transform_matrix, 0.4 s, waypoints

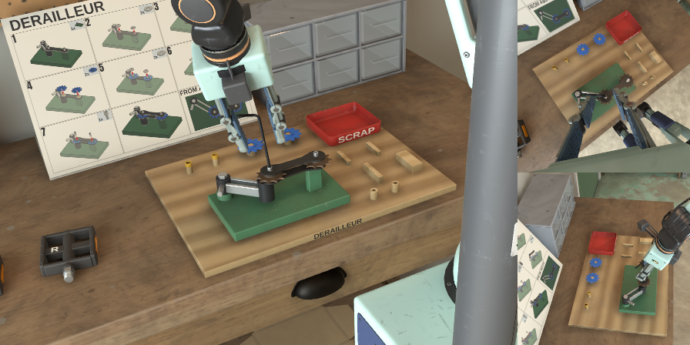R 438 129 1040, 28 -28 -92, -37 -92 17, 44. Base. Camera -425 452 1555, 79 -29 -53, -40 -91 -9
matrix: 0.886 -0.367 0.284 0.438 -0.290 -0.915 -0.281 0.129 0.363 0.166 -0.917 1.040; gripper: 0.044
base: 0.000 0.000 0.000

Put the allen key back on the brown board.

matrix: 0.712 -0.634 0.302 0.437 -0.522 -0.765 -0.377 0.128 0.470 0.111 -0.876 1.033
